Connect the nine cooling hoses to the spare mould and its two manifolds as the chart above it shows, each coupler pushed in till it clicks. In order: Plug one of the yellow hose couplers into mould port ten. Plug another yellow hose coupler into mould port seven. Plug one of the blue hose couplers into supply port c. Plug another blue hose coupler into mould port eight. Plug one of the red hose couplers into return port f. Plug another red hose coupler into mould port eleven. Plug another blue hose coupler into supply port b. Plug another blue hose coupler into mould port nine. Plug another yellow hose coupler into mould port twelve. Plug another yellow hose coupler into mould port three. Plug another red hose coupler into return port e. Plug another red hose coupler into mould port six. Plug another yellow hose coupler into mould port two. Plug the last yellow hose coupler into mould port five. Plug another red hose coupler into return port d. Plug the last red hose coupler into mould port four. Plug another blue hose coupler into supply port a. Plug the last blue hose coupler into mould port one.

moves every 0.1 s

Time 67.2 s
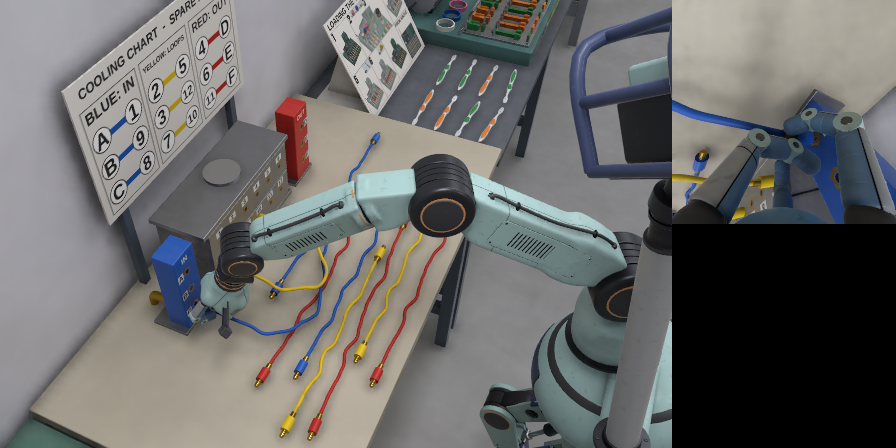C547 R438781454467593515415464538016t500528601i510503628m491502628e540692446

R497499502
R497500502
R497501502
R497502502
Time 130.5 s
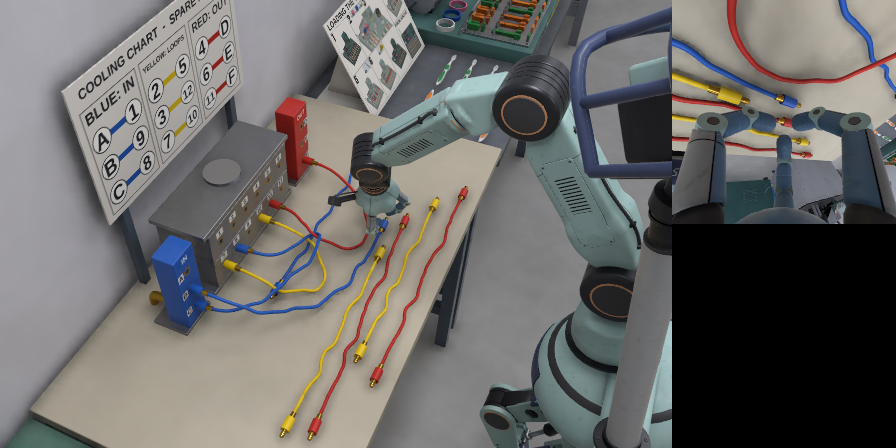C547 R523775517512594532532466588020t500482633i515509633m484509632e574660466

R502505501500501500500
hold
hold
Rt500505504
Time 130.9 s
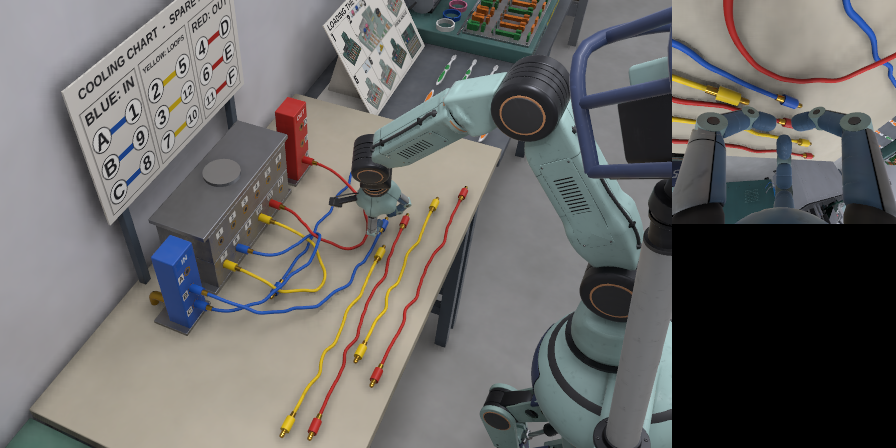C547 R523776517513594532533466588020t500482633i515509633m484509632e574660466

Rt500514504
Rt500519495
Rt500524484
Rt500523482
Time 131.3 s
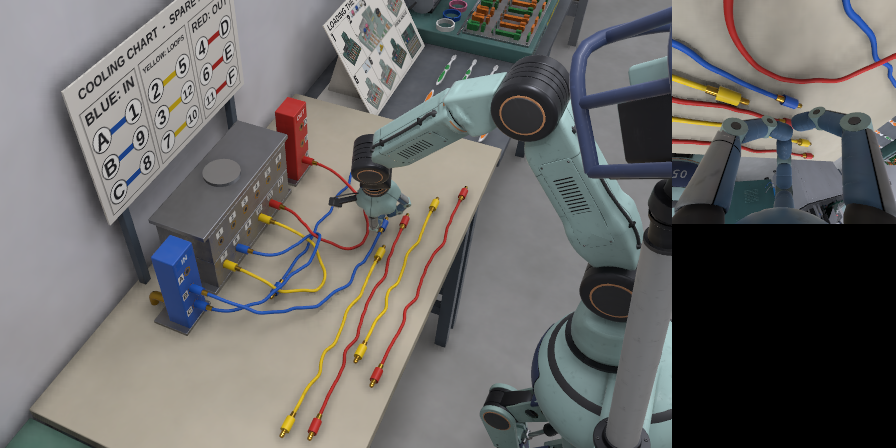C547 R523776517513594532533466588009t500502629i515509633m484509632e574660466

Rt500521480
Rt500518481
Rt500512485
hold
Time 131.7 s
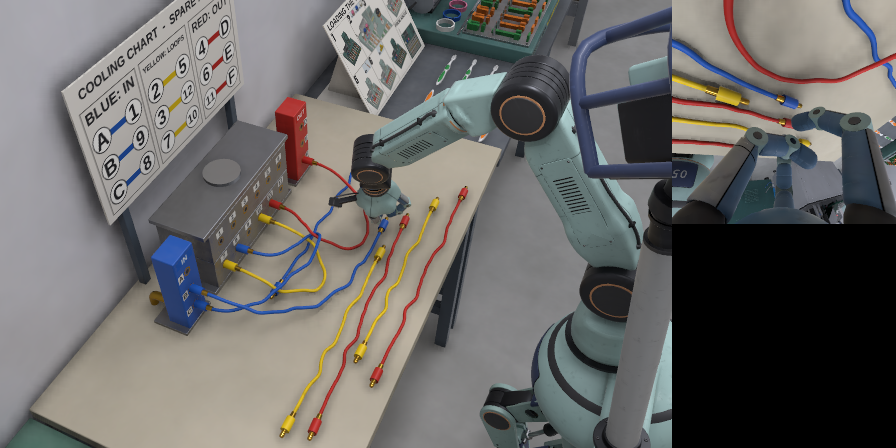C547 R523776517513594532533466588025t500527604i515509633m484509632e574660466

hold
R499511502t500501499
R498522503499501501500
R498526503
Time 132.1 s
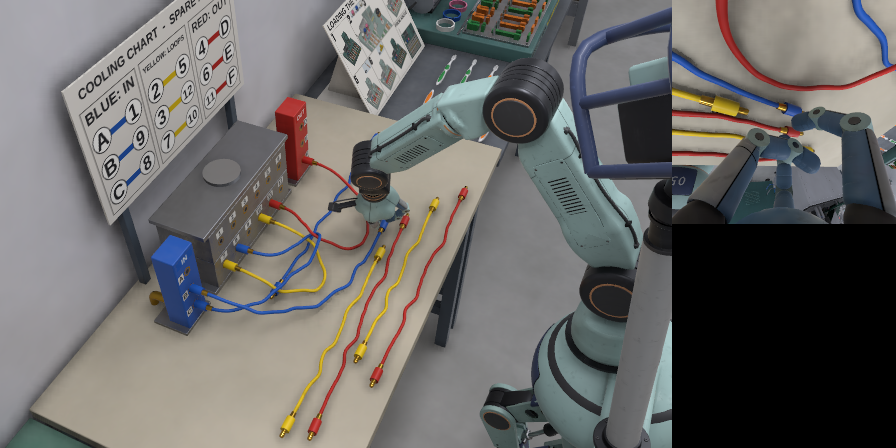C547 R523781518512594531534466588026t500528602i515509633m484509632e571663468

R499524503
R500521502
R500517500t500500499
R500512499
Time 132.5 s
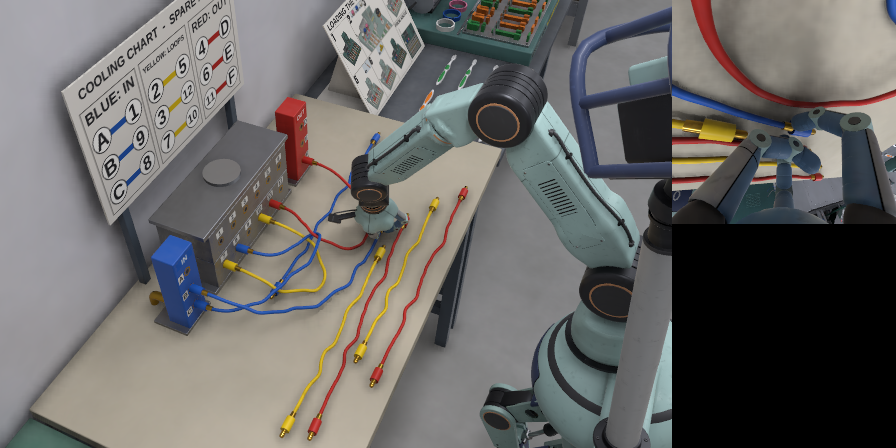C547 R523791518512594531534467588026t500528602i515509633m484509632e567667471

R499508499
R500504500
hold
Rt500500501
hold
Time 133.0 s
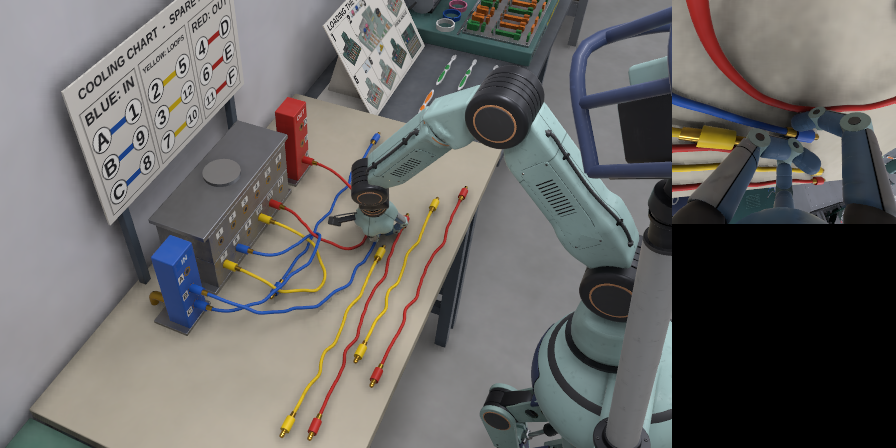C547 R523792518512594531534467588026t500528602i515509633m484509632e566668471

Ri491495502m509495502
Ri489494498m510494499
Ri485492488m514491488
Rt500500499i485491487m515491487
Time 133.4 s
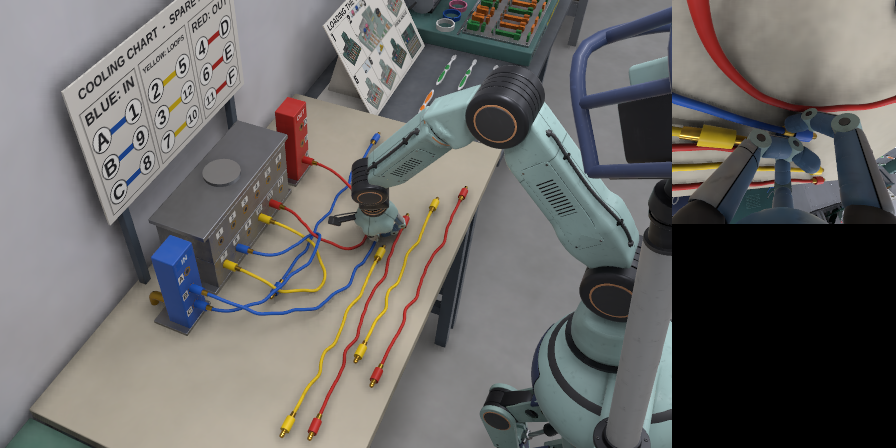C547 R523792518512594531534467588017t500528602i510503631m489502631e566668471

Ri485493486
Ri483497486
Ri482501487m514498492
Ri482501487
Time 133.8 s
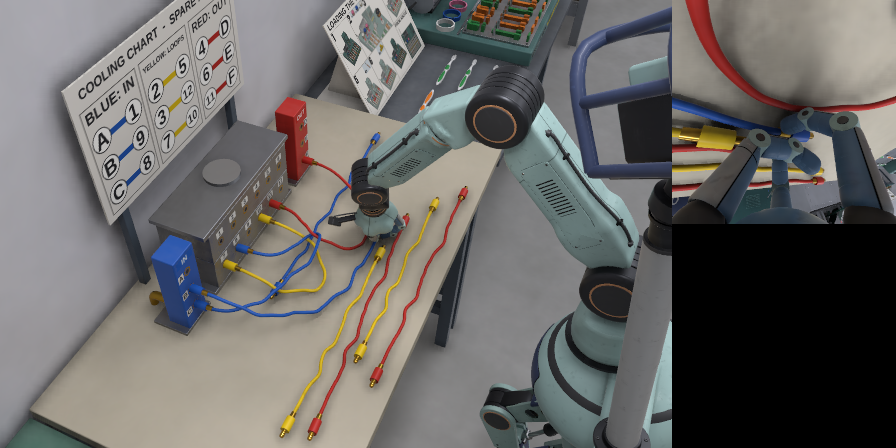C547 R523792518512594531534467588016t500528601i509500629m489499630e566668471

Rt500500501
Rm515499491
hold
hold
R500487496501500499500
